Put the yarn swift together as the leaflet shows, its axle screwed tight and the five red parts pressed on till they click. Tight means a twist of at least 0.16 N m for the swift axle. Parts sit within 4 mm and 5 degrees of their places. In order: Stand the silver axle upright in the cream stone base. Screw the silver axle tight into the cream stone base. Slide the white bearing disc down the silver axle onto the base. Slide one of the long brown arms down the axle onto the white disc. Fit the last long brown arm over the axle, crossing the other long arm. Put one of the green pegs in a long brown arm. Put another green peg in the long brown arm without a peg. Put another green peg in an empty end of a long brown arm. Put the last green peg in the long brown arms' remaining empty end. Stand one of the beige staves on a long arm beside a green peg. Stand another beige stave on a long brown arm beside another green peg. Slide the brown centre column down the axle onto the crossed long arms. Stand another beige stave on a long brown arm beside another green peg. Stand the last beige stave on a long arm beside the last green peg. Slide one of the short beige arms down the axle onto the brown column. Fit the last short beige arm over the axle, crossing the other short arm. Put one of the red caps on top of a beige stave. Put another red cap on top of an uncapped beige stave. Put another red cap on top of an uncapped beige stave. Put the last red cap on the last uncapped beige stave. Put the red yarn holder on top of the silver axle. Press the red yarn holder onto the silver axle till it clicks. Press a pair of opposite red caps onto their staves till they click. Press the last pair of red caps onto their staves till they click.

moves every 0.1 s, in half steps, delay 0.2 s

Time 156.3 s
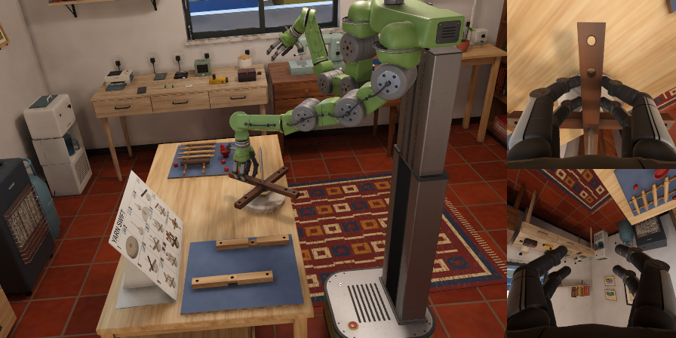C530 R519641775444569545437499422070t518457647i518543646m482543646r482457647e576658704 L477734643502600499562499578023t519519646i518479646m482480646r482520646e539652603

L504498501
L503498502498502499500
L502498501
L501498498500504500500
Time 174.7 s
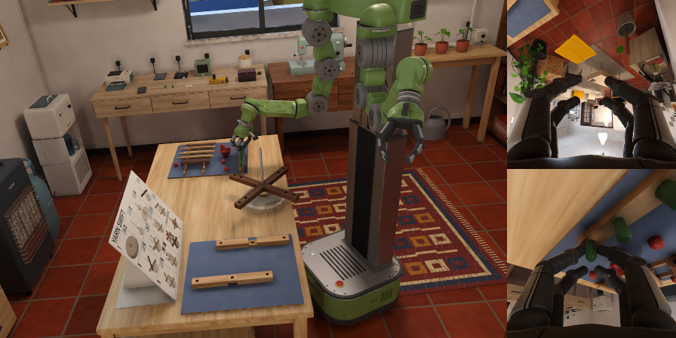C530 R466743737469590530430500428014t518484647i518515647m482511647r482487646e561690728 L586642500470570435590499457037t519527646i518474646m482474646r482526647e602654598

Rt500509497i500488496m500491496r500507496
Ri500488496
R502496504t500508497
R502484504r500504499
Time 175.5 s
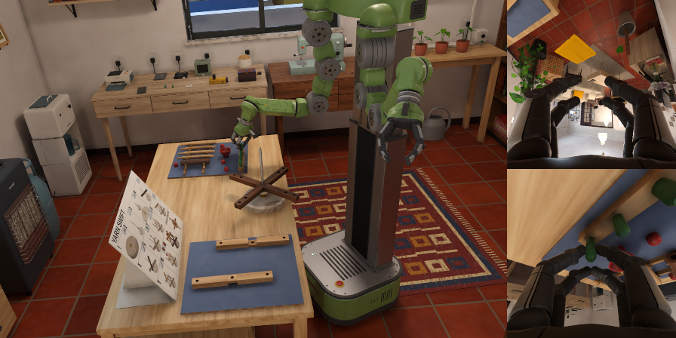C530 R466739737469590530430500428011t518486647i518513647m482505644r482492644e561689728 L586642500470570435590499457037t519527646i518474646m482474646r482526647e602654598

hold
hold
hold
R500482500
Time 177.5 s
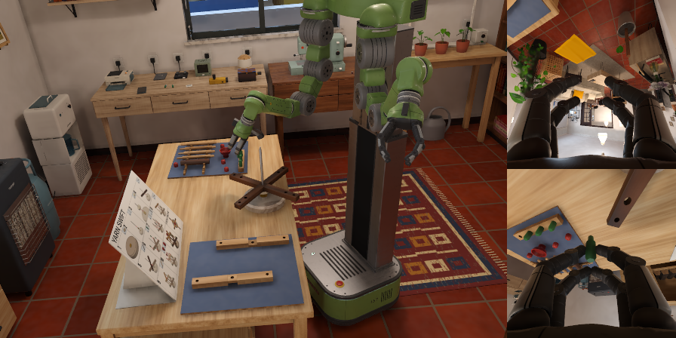C530 R466709660457589516469503405011t518486647i518513647m482505644r482492644e541681707 L586642500470570435590499457037t519527646i518474646m482474646r482526647e602654598

R508474380498456499500
R506482379498452499500
R505492380496448499500
R502506381496446499500
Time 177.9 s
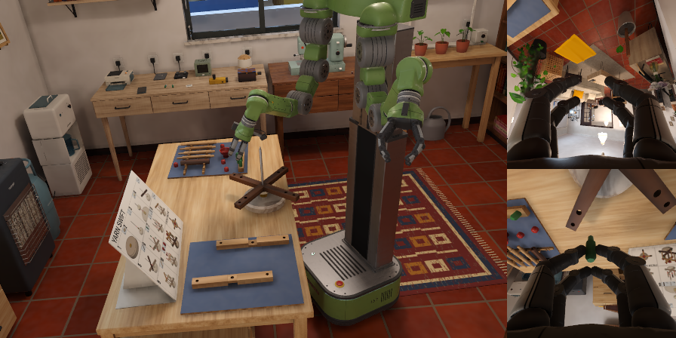C530 R467703630455590501504503400011t518486647i518513647m482505644r482492644e537674695 L586642500470570435590499457037t519527646i518474646m482474646r482526647e602654598

R505520380497444500500
R506538389497446500500
R506552406496450499500
R502562440496464499500
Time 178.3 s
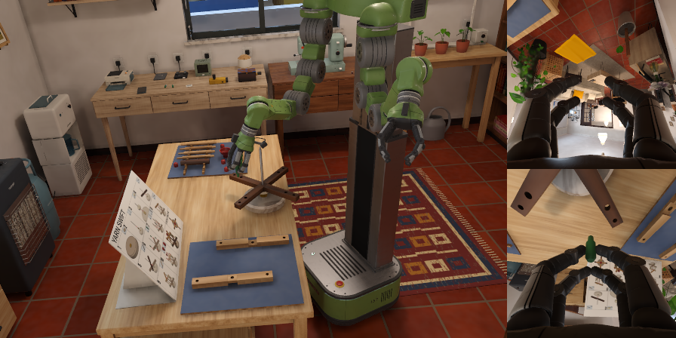C530 R467707608458590486536502407011t518486647i518513647m482505644r482492644e533670684 L586642500470570435590499457037t519527646i518474646m482474646r482526647e602654598

R501562471496478502500
R501556496496488502500
R499546504
R499528509 L503500507
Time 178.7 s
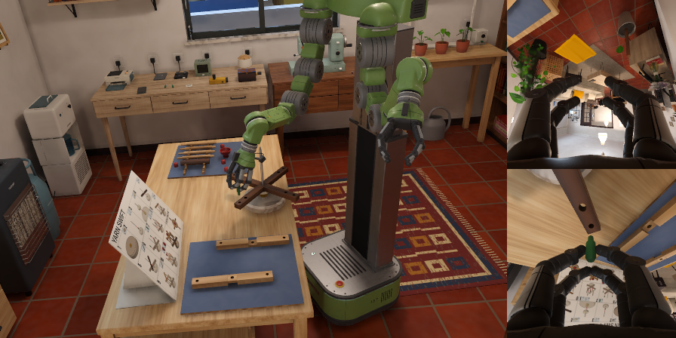C530 R468719598461589478553502415011t518486647i518513647m482505644r482492644e532669682 L586642500470570435590499457037t519527646i518474646m482474646r482526647e602654598

hold
R501502506
hold
hold
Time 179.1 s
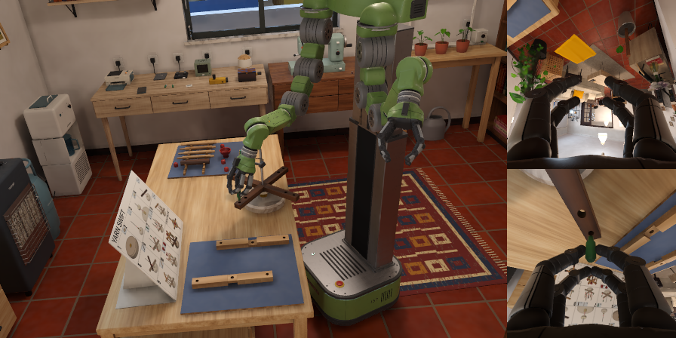C530 R468722598461589477553501415011t518486647i518513647m482505644r482492644e532670682 L586642501470570435590499457037t519527646i518474646m482474646r482526647e602654598

R501508506500500497500
R501518506501500496500
R501520506
R501518506
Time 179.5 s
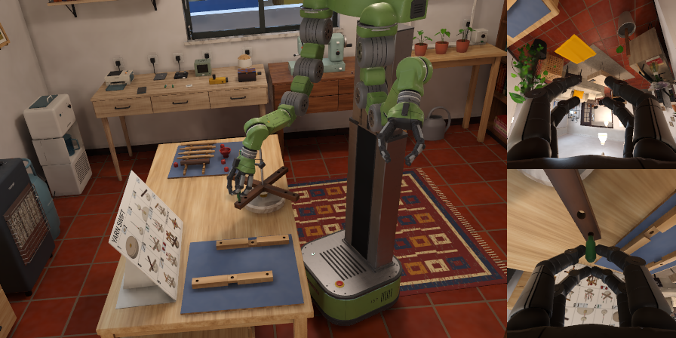C530 R468724598463590477553500415011t518486647i518513647m482505644r482492644e532670682 L586642501470570435590499457037t519527646i518474646m482474646r482526647e602654598

hold
R504504505
hold
hold
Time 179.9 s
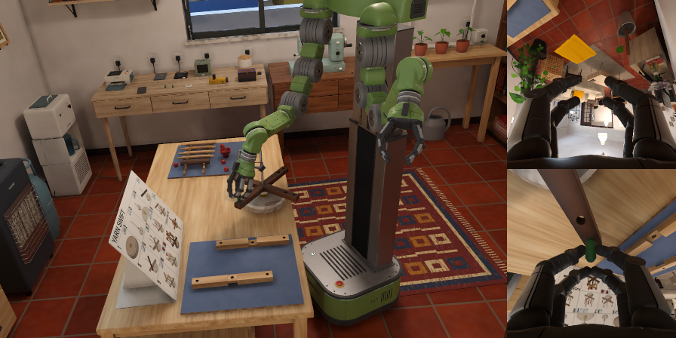C530 R468727598463590477553500415011t518486647i518513647m482505644r482492644e531670682 L586642500470570435590499457037t519527646i518474646m482474646r482526647e602654598

Ri500488495
hold
hold
R503498507
hold
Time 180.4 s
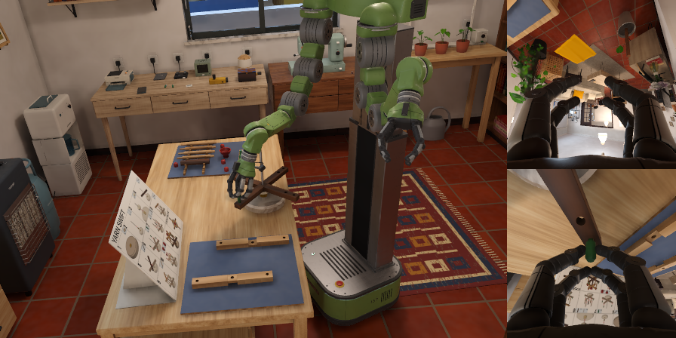C530 R468727598463590477553500415011t518486647i518513647m482505644r482492644e532670682 L586642501470570435590499457037t519527646i518474646m482474646r482526647e602654598

hold
R502498504
hold
R502502504
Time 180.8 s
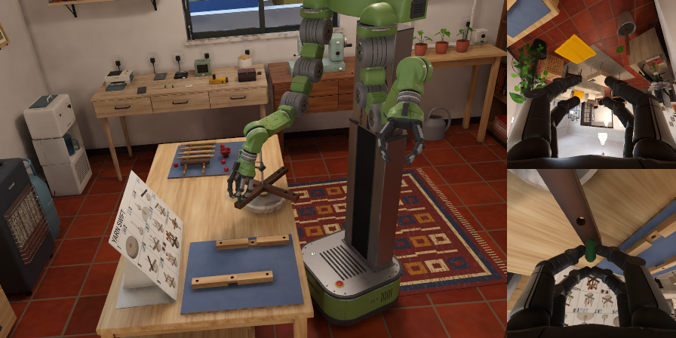C530 R468727599463590477553500415011t518486647i518513647m482505644r482492644e532670682 L586642501470570435590499457037t519527646i518474646m482474646r482526647e602654598

R501508506
R501512506
R501512506
R501510506
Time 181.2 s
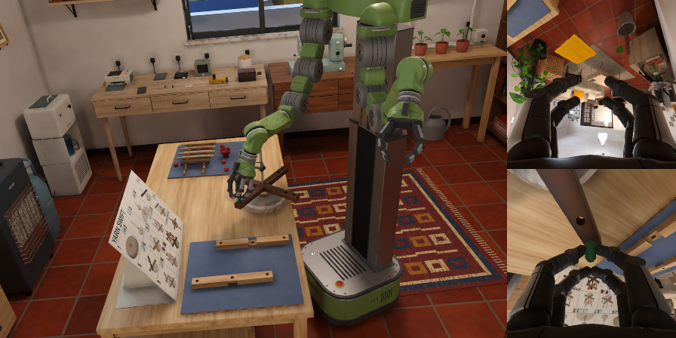C530 R468728598463590477553500415011t518486647i518513647m482505644r482492644e532670682 L586642501470570435590499457037t519527646i518474646m482474646r482526647e602654598

hold
hold
hold
Rt500504499i500494498m500498499r500502499
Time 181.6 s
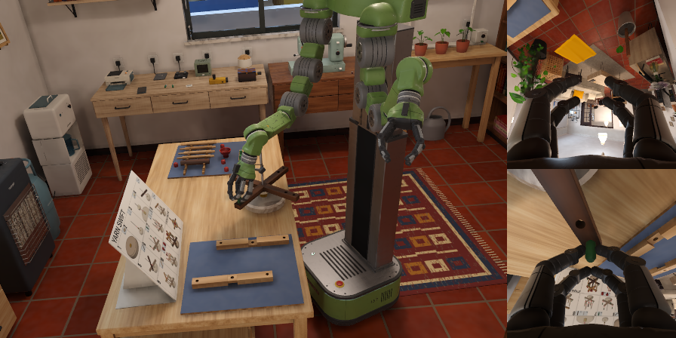C530 R467729598463590477553500415011t518486647i518513647m482505644r482492644e531670682 L586642500470570435590499457037t519527646i518474646m482474646r482526647e602654598

R502500504t501500500i500499500m500499500r500501500
Rt500499500i500501500m500501500r500499500
Rt500499500i500502500m500502500r500498500
Rt500498500i500502500m500502500r500497500
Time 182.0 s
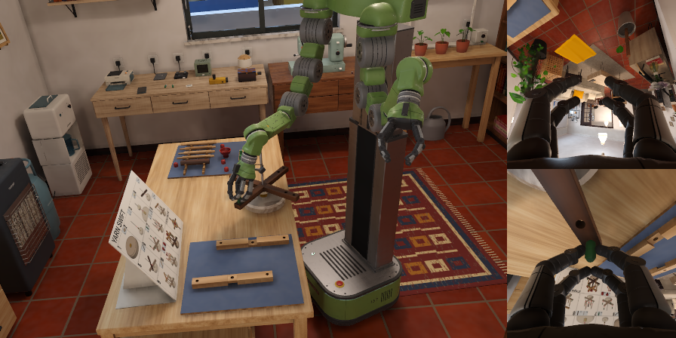C530 R468729598463590477553500415013t519484647i518514647m482506645r482492645e531670682 L586642501470570435590499457037t519527646i518474646m482474646r482526647e602654598

Rt500497500i500503500m500503500r500497500
Rt500493499i500508499m500512501r500490501
Rt500495499m500513501r500490501
Ri500505500m500511502r500491502
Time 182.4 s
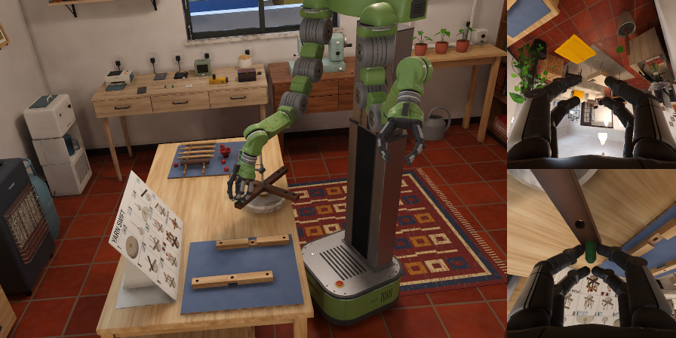C530 R468729598463590477553500415019t519482647i518516647m482509645r482489645e531670682 L586642501470570435590499457037t519527646i518474646m482474646r482526647e602654598

Rm500506501
R501488506m500503501r500497501
R501468506
R501444508500504500500m500501500
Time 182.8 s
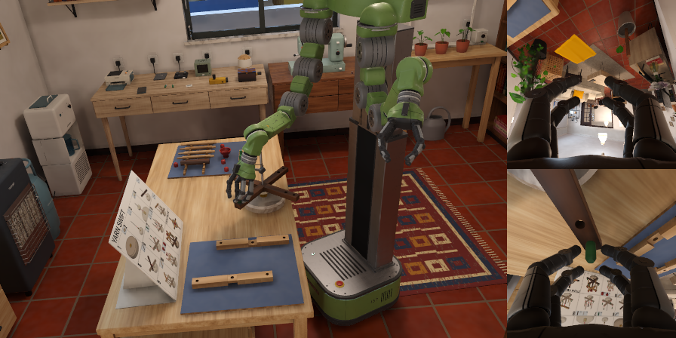C530 R468729598463590477553500415029t519478646i518522647m482521646r482479647e531670682 L586642501470570435590499457037t519527646i518474646m482474646r482526647e602654598

R502428514498508499500
R503414530496518499500
R506404553493530500500
R511402577488542499500
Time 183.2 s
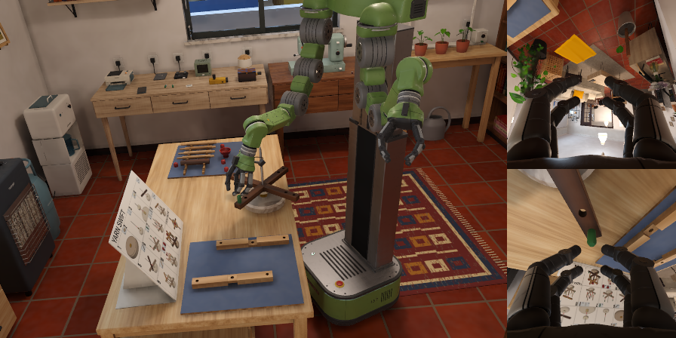C530 R468717600462590477550499413029t519478646i518523647m482522646r482478647e532670683 L586642500470570435590499457037t519527646i518474646m482474646r482526647e602654598

R516412598486550499500
R515428612487554498500
R514444621490556497500
R511468629491556496500
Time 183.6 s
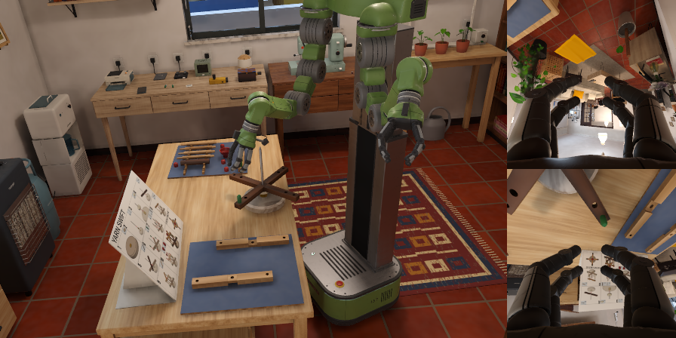C530 R470696619456588482518489402029t519478646i518523647m482522646r482478647e537674693 L586642501470570435590499457037t519527646i518474646m482474646r482526647e602654598

R507496633494554495500
R503520633497552493500
R498540626502546494500
R495556620504540495500
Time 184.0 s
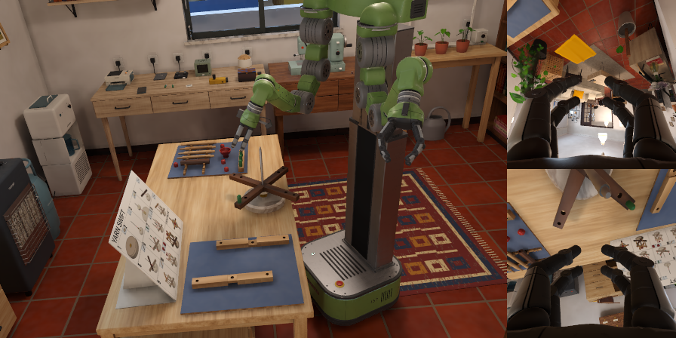C530 R472692642453588492485483403029t519478646i518523647m482522646r482478647e542678705 L586642501470570435590499457037t519527646i518474646m482474646r482526647e602654598

R494566619506536495500
R492570617509530494500
R492570617508526496500
R491566619508522496500
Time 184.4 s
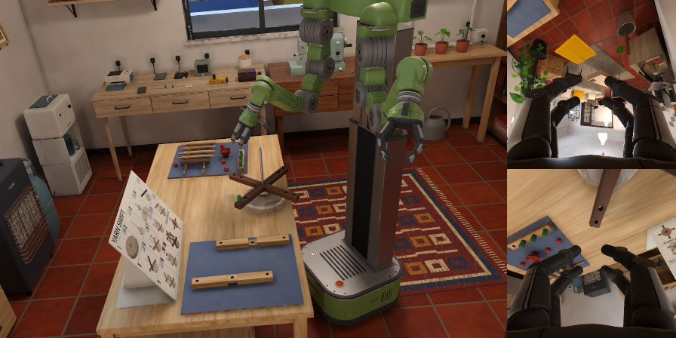C530 R471703667456590506458486410029t519478646i518523647m482522646r482478647e548683716 L586642501470570435590499457037t519527646i518474646m482474646r482526647e602654598

R489558625508520496500
R487548628509516494500
R485538630510514497500
R484536629510512497500
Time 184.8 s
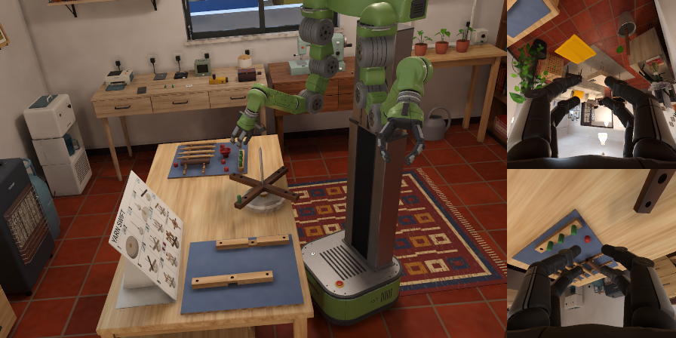C530 R469715691461591517445492417029t519478646i518523647m482522646r482478647e555686724 L586642501470570435590499457037t519527646i518474646m482474646r482526647e602654598

R487540624508510496500
R491548605507510497500
R493558571506508499500
R494560540504506498500
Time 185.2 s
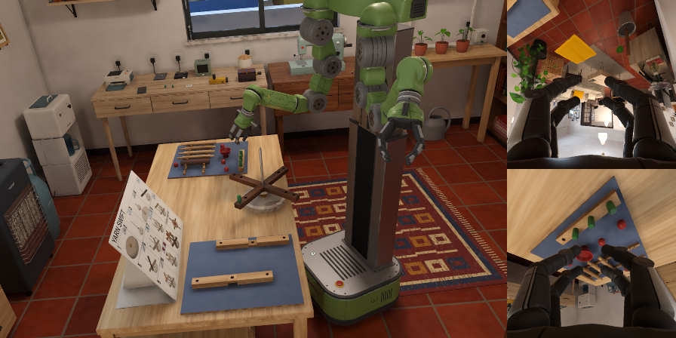C530 R467724719466591525437498422029t519478646i518523647m482522646r482478647e559687727 L586642501470570435590499457037t519527646i518474646m482474646r482526647e602654598

R496554516
R498538506
R500520503
hold
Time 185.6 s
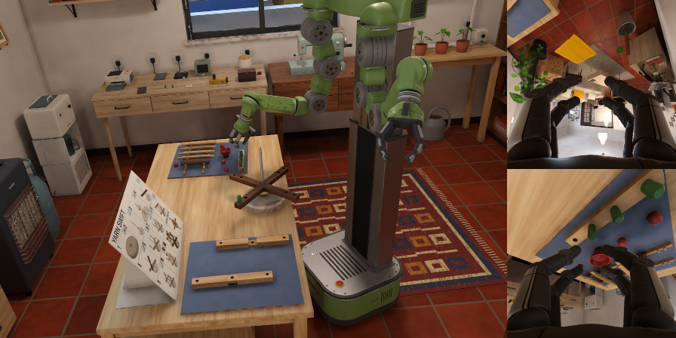C530 R466734724468591527435500424029t519478646i518523647m482522646r482478647e560689728 L586642501470570435590499457037t519527646i518474646m482474646r482526647e602654598

hold
hold
hold
hold
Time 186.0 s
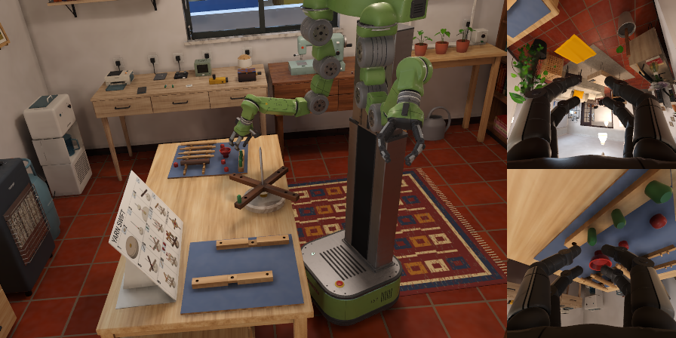C530 R466735724468591527435500424029t519478646i518523647m482522646r482478647e560689728 L586642501470570435590499457037t519527646i518474646m482474646r482526647e602654598

R499504502
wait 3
R499514504
R499524504499500502500
R498532503
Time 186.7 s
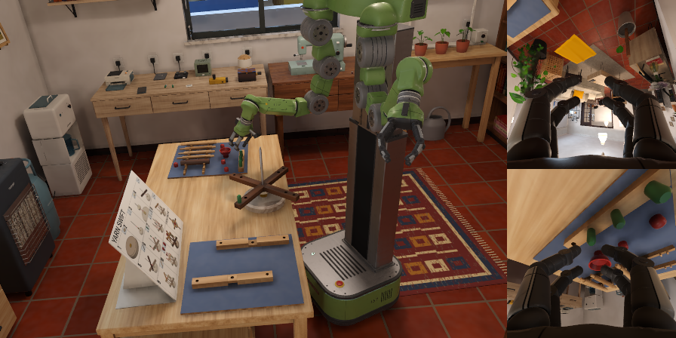C530 R466735724468591527435500424029t519478646i518523647m482522646r482478647e560689728 L586642501470570435590499457037t519527646i518474646m482474646r482526647e602654598

R498534503
R498530503502500501500
R498524503
hold
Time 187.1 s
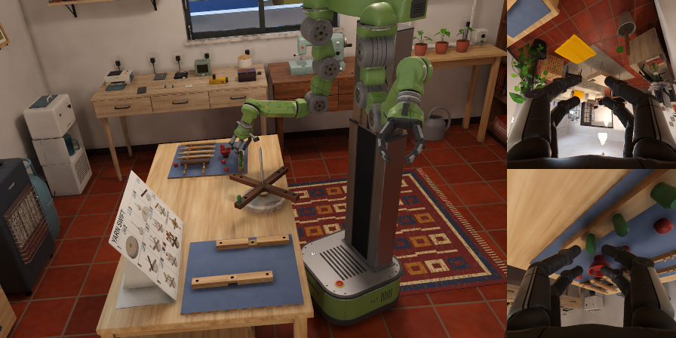C530 R465741724467590527435500424029t519478646i518523647m482522646r482478647e560689728 L586642501470570435590499457037t519527646i518474646m482474646r482526647e602654598

R500506503
hold
hold
R502504504
R504504505
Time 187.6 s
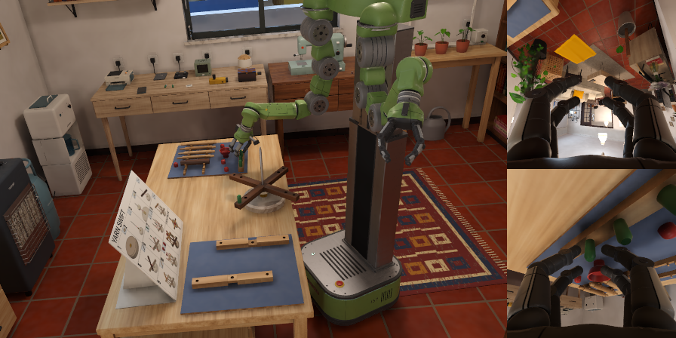C530 R465743724467590528435500424029t519478646i518523647m482522646r482478647e560689728 L586642501470570435590499457037t519527646i518474646m482474646r482526647e602654598

R504502505
hold
R500502503
hold
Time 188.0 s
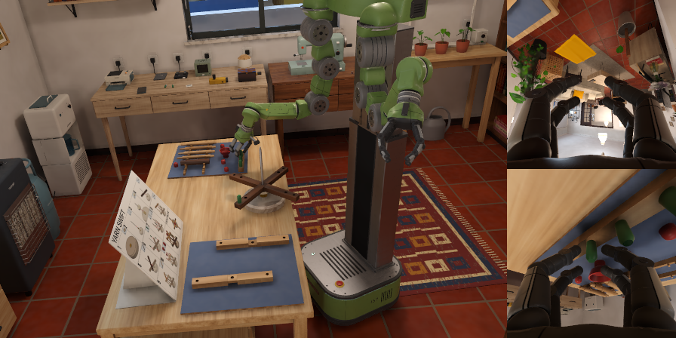C530 R465743724467590528435500424029t519478646i518522647m482522646r482478647e561689728 L586642501470570435590499457037t519527646i518474646m482474646r482526647e602654598

Rt500502500i500497500m500498500r500503500
Rt500504500i500495500m500495500r500505500
Rt500504500i500495500r500505500
Rt500504500i500495500m500495500r500505500
Rt500504500i500495500m500495500r500505500
Rt500504500i500495500m500495500r500505500
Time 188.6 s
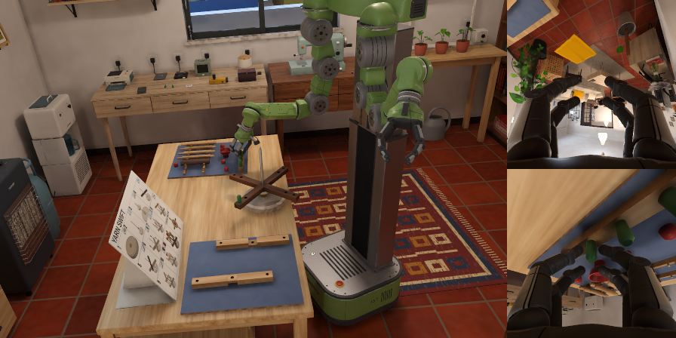C530 R465743724467590528435500424019t519482646i518517647m482517646r482483647e561689728 L586642501470570435590499457037t519527646i518474646m482474646r482526647e602654598

Rt500504500i500495500m500495500r500505500
Rt499500500i500499500m500498500r500502500
Rt500503499i500494497m500496498r500505498
Rt500507497i500489495m500492496r500509496
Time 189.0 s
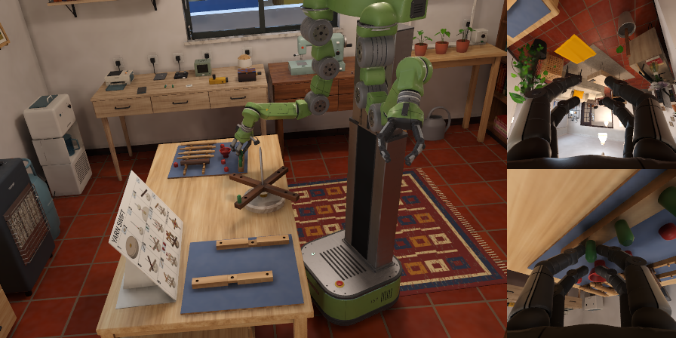C530 R465743724467590528435500424014t518485647i518514647m482512647r482488647e561689728 L586642501470570435590499457037t519527646i518474646m482474646r482526647e602654598

Rr500508496
Rt500508497m500494498r500506498
hold
hold
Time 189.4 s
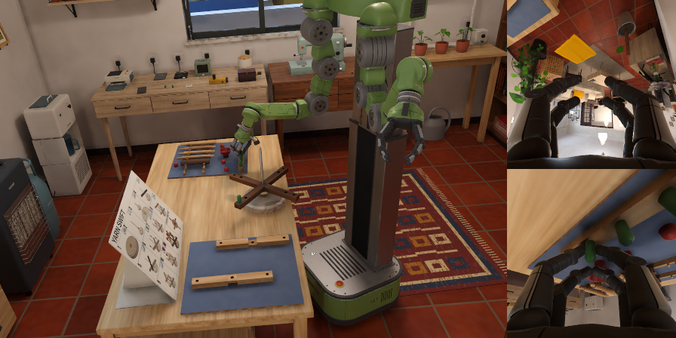C530 R465743724467590528435500424011t518485646i518513646m482507644r482494644e561689728 L586642501470570435590499457037t519527646i518474646m482474646r482526647e602654598

R500488503
R502474504
R500466503
R500468503
R499478504
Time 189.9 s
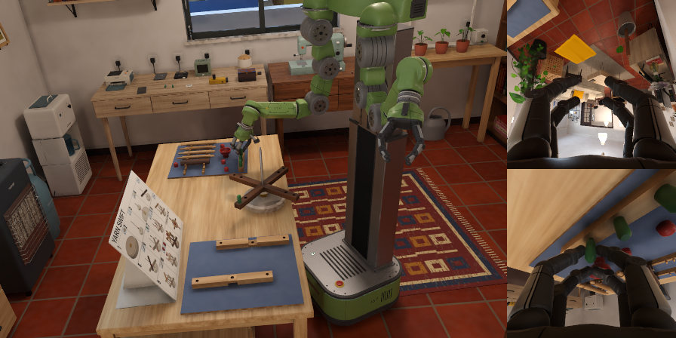C530 R466739724467590528435500424011t518486646i518513646m482507644r482494644e561689728 L586642501470570435590499457037t519527646i518474646m482474646r482526647e602654598

hold
hold
hold
R502482501
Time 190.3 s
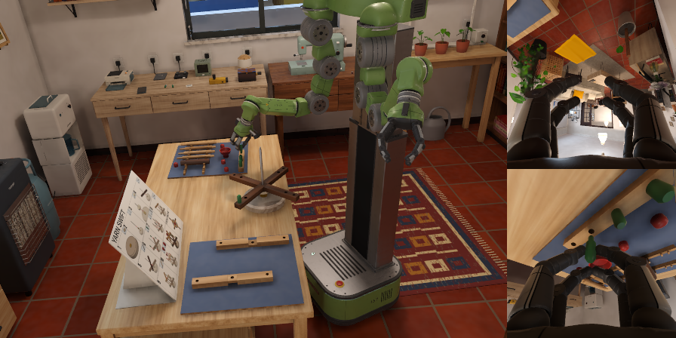C530 R465735724467590528435500424011t518486646i518513646m482507644r482494644e561689728 L586642501470570435590499457037t519527646i518474646m482474646r482526647e602654598

R505460496500496500500
R513444475500488500500
R525446449500482500500
R540458420500476500500
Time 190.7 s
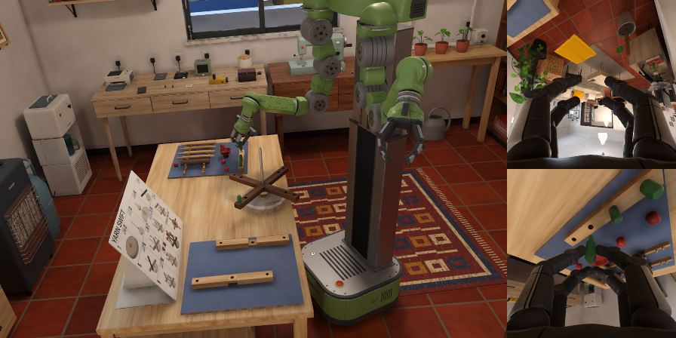C530 R467728722465590527438499421011t518486646i518513646m482507644r482494644e561688728 L586642501470570435590499457037t519527646i518474646m482474646r482526647e602654598

R554476398500472500500
R560492386500468500500
R561502381500468500500
R561504381500466500500
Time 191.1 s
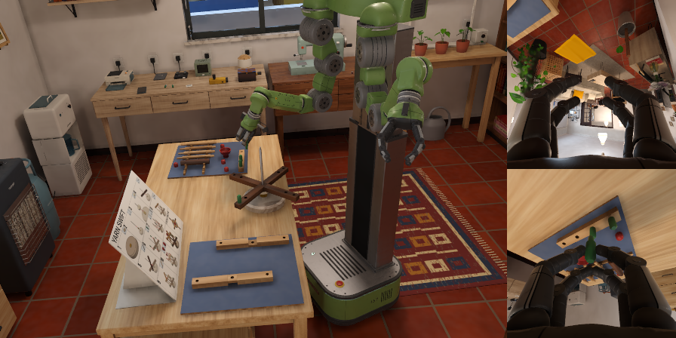C530 R476721701460590520454500411011t518486646i518513646m482507644r482494644e565687730 L586642501470570435590499457037t519527646i518474646m482474646r482526647e602654598

R562504382498466499500
R565504386498464499500
R568504389498462499500
R569500387500460500500
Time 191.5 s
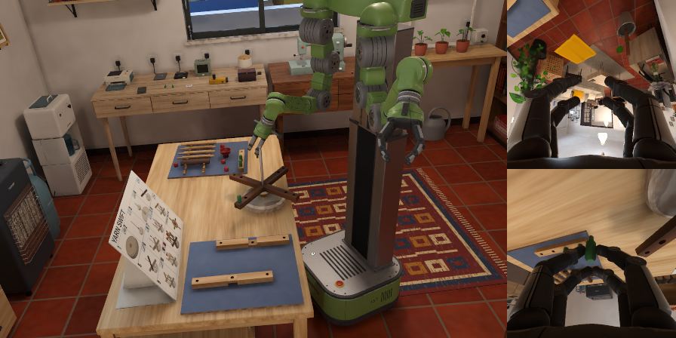C530 R489721676456589511477501403011t518486646i518513646m482507644r482494644e563687730 L586642501470570435590499457037t519527646i518474646m482474646r482526647e602654598

R567494386500460500500
R566488385498460499500
R561484384498460499500
R558478382498460499500
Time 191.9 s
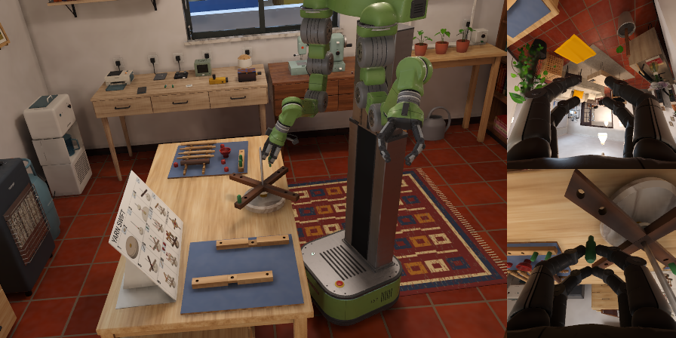C530 R502720651454589500504502400011t518486646i518513646m482507644r482494644e559687724 L586642501470570435590499457037t519527646i518474646m482474646r482526647e602654598

R558472382498458499500
R553468385500458500500
R548470389500460500500
R539482398498462499500i499491497
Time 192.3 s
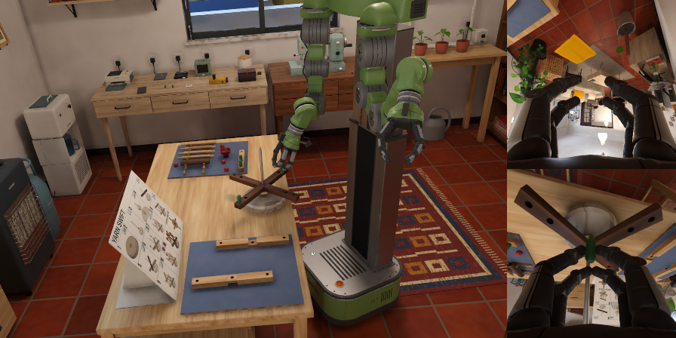C530 R514714626456589487532503405011t518486646i518513646m482507644r482494644e557684709 L586642500470570435590499457037t519527646i518474646m482474646r482526647e602654598

R533500410498464499500
R522526439498474499500
R512546467498482499500
R507554487
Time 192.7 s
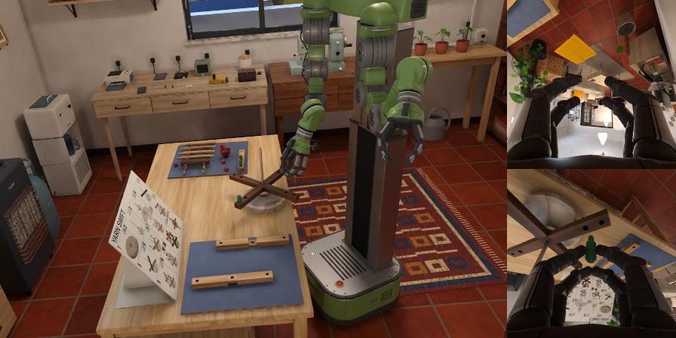C530 R520714607460589478553503415011t518486646i518513646m482507644r482494644e556681698 L586642500470570435590499457037t519527646i518474646m482474646r482526647e602654598

R502546497
R500528503
hold
hold
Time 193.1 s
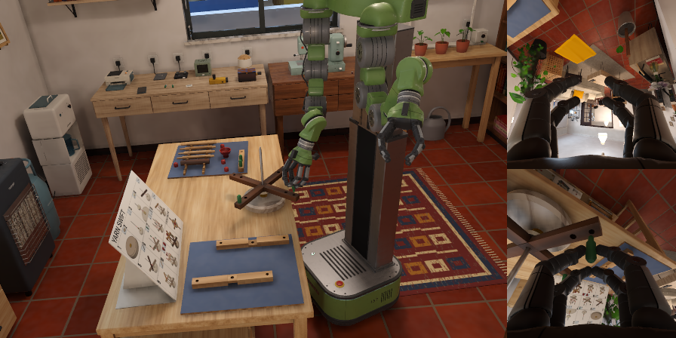C530 R521723605461589476556503417011t518486646i518513646m482507644r482494644e556683698 L586642501470570435590499457037t519527646i518474646m482474646r482526647e602654598

hold
R499510504498498499500
R499520504497500498500
R499524504497500498500
R501520506i499490496
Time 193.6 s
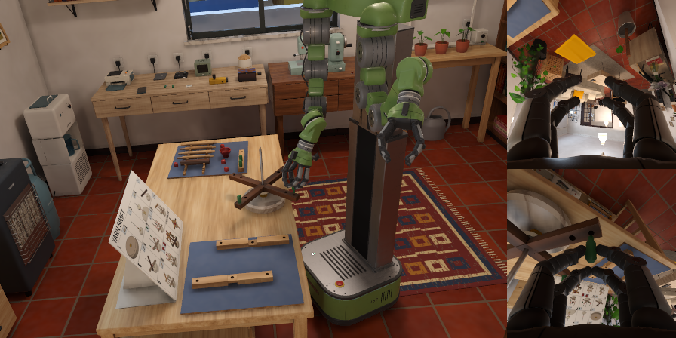C530 R521724605462589475557502418011t518486646i518513646m482507644r482494644e556683699 L586642500470570435590499457037t519527646i518474646m482474646r482526647e602654598

R502512504i499490496
Ri499490496
Ri499490496
Ri499490496
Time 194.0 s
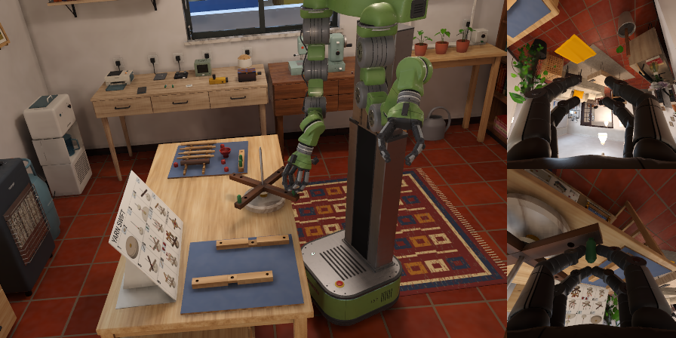C530 R521727605463589475557500418011t518486646i518513646m482507644r482494644e556684700 L586642501470570435590499457037t519527646i518474646m482474646r482526647e602654598

Ri499490496
Ri499490497
Ri499490497
R501500506i499490496
Ri499490496
Ri498490496
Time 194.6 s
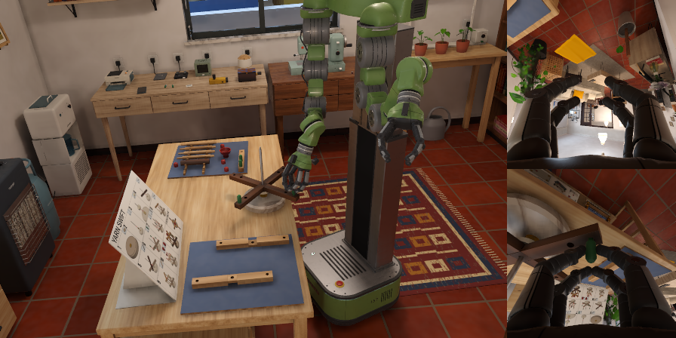C530 R521727605463589475557500418011t518486646i518513647m482507644r482494644e556684700 L586642501470570435590499457037t519527646i518474646m482474646r482526647e602654598

Ri498491496
Ri498491496
R500506503i498490496
R502514504i498490496
R501516506i498490497
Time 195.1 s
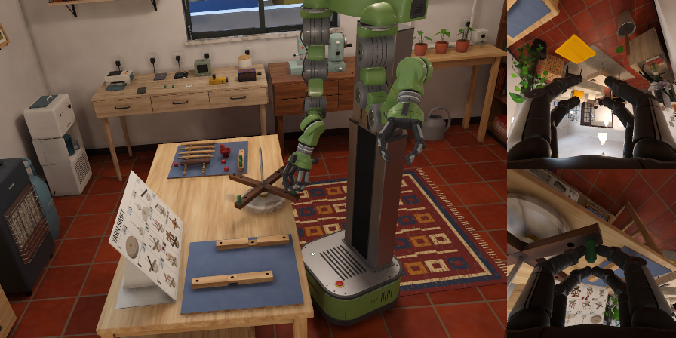C530 R521727605463589474557500418011t518486646i518513646m482507644r482494644e556684700 L586642501470570435590499457037t519527646i518474646m482474646r482526647e602654598

Ri498490497
Ri498490496
Ri498490496
R500502503i498490496
